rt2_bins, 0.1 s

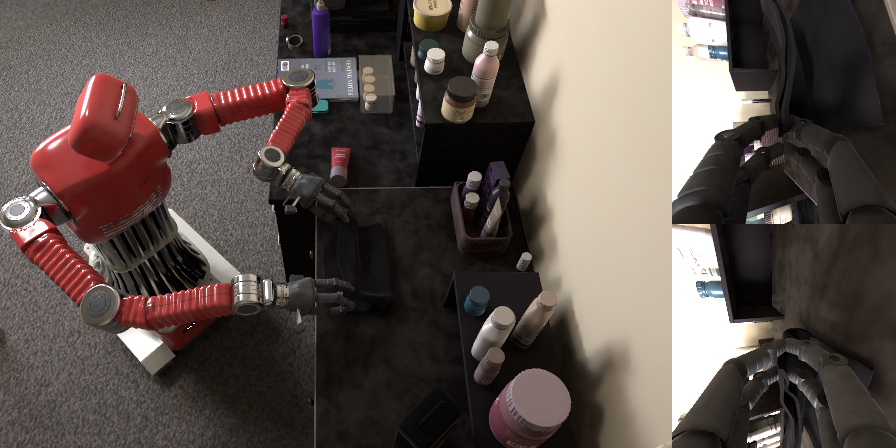R 837 170 82, 60 74 -31, -19 -25 -95, 0, tips 18 -3 147, 18 7 148, -18 6 148, -18 -10 148. L 669 339 82, 91 25 -32, -30 -8 -95, 1, tips 19 7 147, 18 -11 148, -18 -5 147, -18 4 147. Camera 1248 -284 1300, -39 40 -83, 72 70 0

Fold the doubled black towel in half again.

0 128 127 125 128 128 128 254 128 128 128 128 128 128 128 128 128 128 128 128 127 127 125 128 128 128 255 128 128 128 128 128 128 128 128 128 128 128 128
